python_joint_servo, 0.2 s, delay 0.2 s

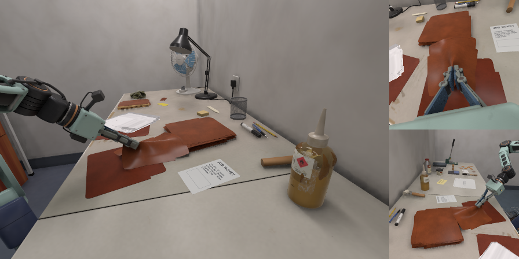R joints 14 96 59 134 -165 51 -104, 271 426 61, 20 70 -69, 96 -28 0, 3. Torso joints 403. Camera 751 92 330, -52 76 -39, 83 55 -5
arm.servo_j([0.239, 1.682, 1.031, 2.332, -2.872, 0.891, -1.814])
arm.gripper.move(0.003)
torso.move(0.403)

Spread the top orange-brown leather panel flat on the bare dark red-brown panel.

arm.servo_j([0.503, 1.749, 0.954, 2.478, -2.861, 0.881, -2.042])
arm.gripper.move(0.005)
